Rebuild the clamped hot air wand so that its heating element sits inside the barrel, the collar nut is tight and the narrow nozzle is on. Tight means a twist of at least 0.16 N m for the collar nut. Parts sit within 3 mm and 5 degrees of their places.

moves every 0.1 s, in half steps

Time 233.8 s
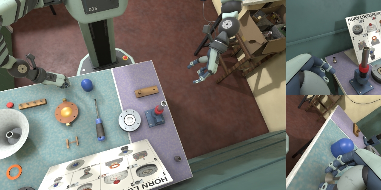C570 R426696328500600500600500504018t513522604i519551605m506554605r491536547e415586322 L564647324436575483475500597036t513494604i513428605m505463562r492466555e568573410

R498468500
R498466500
R500460502
R502454504
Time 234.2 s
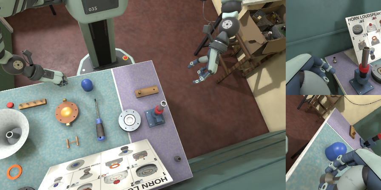C570 R426689328500600500600500504018t513522604i519551605m506554605r491536547e416579326 L564647324436575483475500597036t513494604i513428605m505463562r492466555e568573410

R502450504i500496499m499491496e518460531
R502450504
R504450500
R512452499
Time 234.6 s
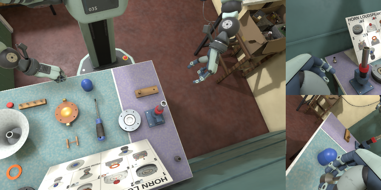C570 R426678328500600500600500504018t513522604i520551605m505554605r491536547e420570333 L564647324436575483475500597036t513494604i513428605m505463562r492466555e568573410

R520456495
R531460490
R543466486
R551474483
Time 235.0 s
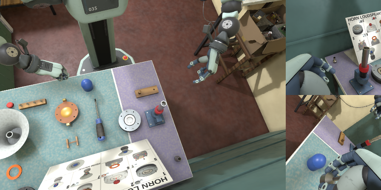C570 R433670326500600500600500504018t513522604i520551605m505554605r491536547e426564341 L564647324436575483475500597036t513494604i513428605m505463562r492466555e568573410

R555478483e545494519
R557478483
R557474481500502498500
R557472481
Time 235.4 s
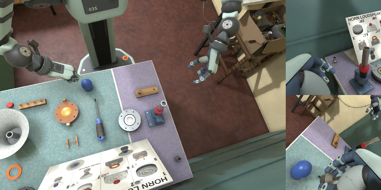C570 R445665323500600500600500504018t513522604i520551605m505554605r491536547e435562346 L564647324436575483475500597036t513494604i513428605m505463562r492466555e568573410

R555474479
R555478479
R557478479
R557478481
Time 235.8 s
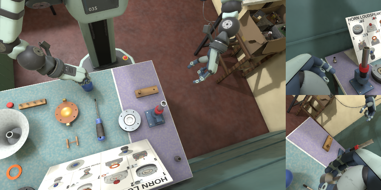C570 R457660318500600500600500503018t513522604i520551605m505554605r491536547e441562350 L564647324436575483475500597036t513494604i513428605m505463562r492466555e568573410

R555476485
R553476487t500513496i499498499
R553474487e505496512
R555474485
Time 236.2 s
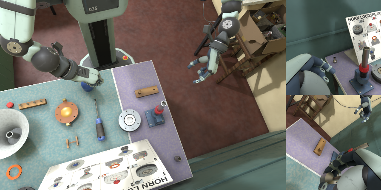C570 R469656315500600500600500503018t513522604i520551605m505554605r491536547e445561354 L564647324436575483475500597036t513494604i513428605m505463562r492466555e568573410

R555474481e504500506
R555474481e494498500
R557474481
R557474483
